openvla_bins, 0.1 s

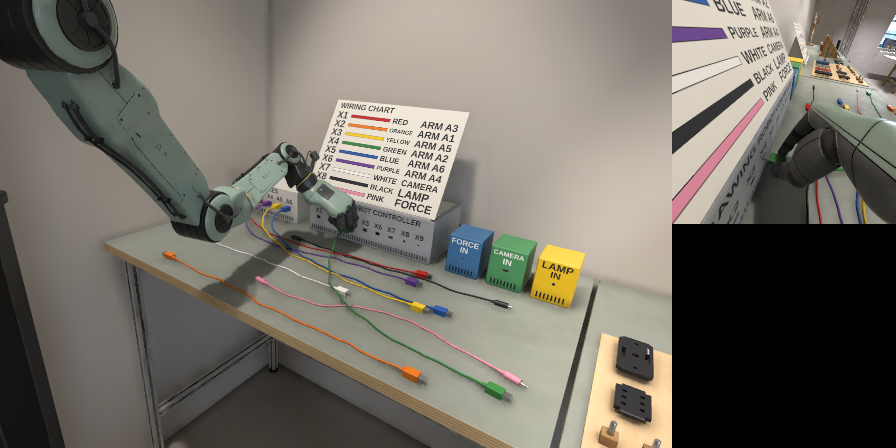R 30 7 1198, 26 71 66, 79 24 -57, 4, tips 21 40 149, 21 71 150, 8 54 76, -13 52 68. Base. Camera 493, 4 -93 -36

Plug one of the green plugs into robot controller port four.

128 128 129 128 129 128 0 128 128 128 128 128 128 128 128 128 128 128 128 128 128 128
